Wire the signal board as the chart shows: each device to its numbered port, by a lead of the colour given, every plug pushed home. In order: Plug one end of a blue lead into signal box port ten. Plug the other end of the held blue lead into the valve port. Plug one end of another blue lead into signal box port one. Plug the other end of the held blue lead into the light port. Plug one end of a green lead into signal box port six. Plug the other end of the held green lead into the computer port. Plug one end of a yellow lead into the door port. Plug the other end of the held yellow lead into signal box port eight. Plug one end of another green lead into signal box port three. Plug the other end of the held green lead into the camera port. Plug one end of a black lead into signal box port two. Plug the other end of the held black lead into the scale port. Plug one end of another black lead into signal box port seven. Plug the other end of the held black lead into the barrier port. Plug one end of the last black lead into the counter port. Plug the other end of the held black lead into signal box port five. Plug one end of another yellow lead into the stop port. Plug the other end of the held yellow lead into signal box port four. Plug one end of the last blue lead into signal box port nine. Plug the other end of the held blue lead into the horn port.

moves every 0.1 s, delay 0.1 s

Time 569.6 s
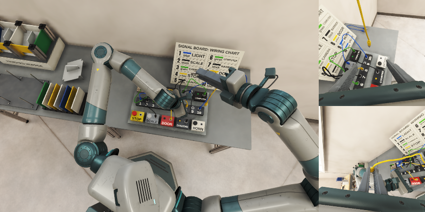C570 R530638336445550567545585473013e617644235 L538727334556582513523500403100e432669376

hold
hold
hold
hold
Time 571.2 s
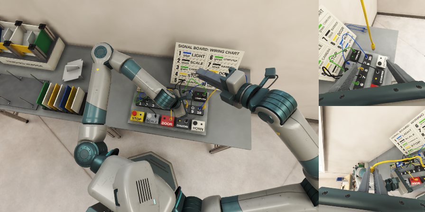C570 R530638336445550567545585473013e617644235 L538727334556582513523500403100e432669376

hold
hold
hold
hold
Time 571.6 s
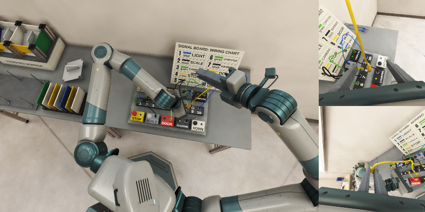C570 R530638336445550567545585473013e617644235 L538727334556582513523500403100e432669376

hold
hold
hold
hold
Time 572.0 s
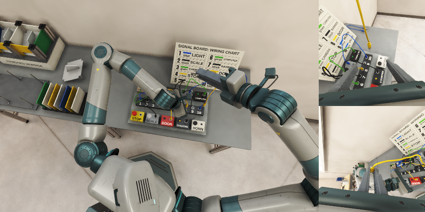C570 R530638336445550567545585473013e617644235 L538727334556582513523500403100e432669376

hold
hold
hold
hold
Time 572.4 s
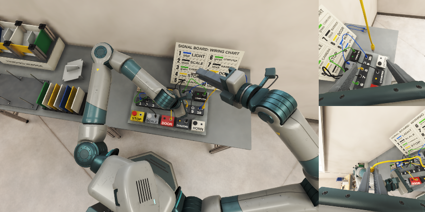C570 R530638336445550567545585473013e617644235 L538727334556582513523500403100e432669376

hold
hold
hold
hold
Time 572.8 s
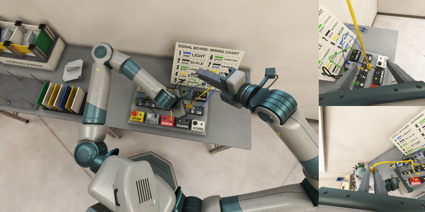C570 R530638336445550567545585473013e617644235 L538727334556582513523500403100e432669376

hold
hold
hold
hold
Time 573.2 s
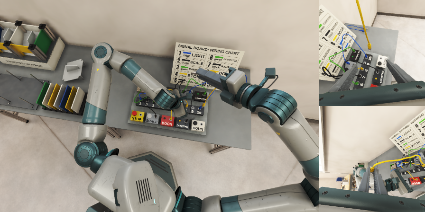C570 R530638336445550567545585473013e617644235 L538727334556582513523500403100e432669376

hold
hold
hold
hold
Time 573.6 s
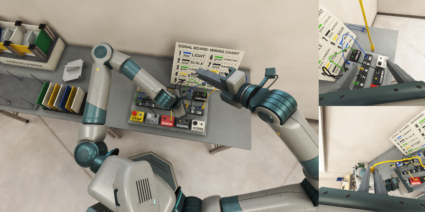C570 R530638336445550567545585473013e617644235 L538727334556582513523500403100e432669376

hold
hold
hold
hold
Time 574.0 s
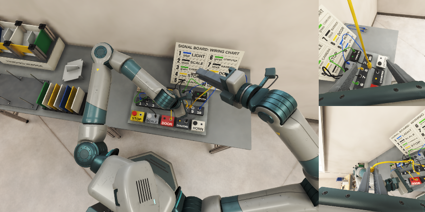C570 R530638336445550567545585473013e617644235 L538727334556582513523500403100e432669376

hold
hold
hold
hold
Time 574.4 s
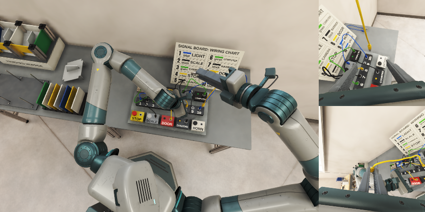C570 R530638336445550567545585473013e617644235 L538727334556582513523500403100e432669376

hold
hold
hold
hold
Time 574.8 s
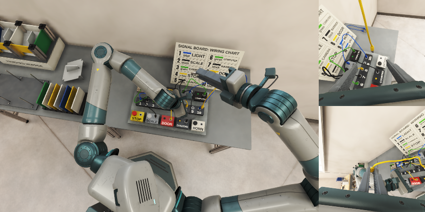C570 R530638336445550567545585473013e617644235 L538727334556582513523500403100e432669376

hold
hold
hold
hold
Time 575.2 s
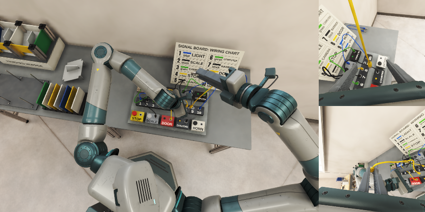C570 R530638336445550567545585473013e617644235 L538727334556582513523500403100e432669376

hold
hold
hold
hold
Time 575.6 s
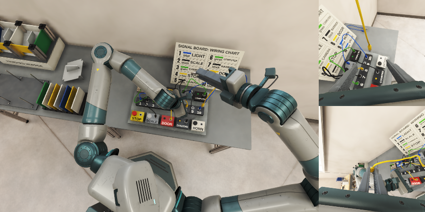C570 R530638336445550567545585473013e617644235 L538727334556582513523500403100e432669376

hold
hold
hold
hold
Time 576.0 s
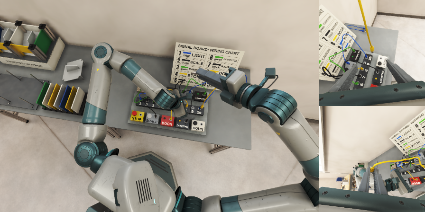C570 R530638336445550567545585473013e617644235 L538727334556582513523500403100e432669376

hold
hold
hold
hold
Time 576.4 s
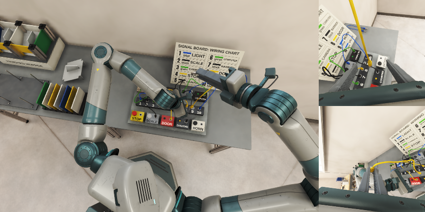C570 R530638336445550567545585473013e617644235 L538727334556582513523500403100e432669376

hold
hold
hold
hold
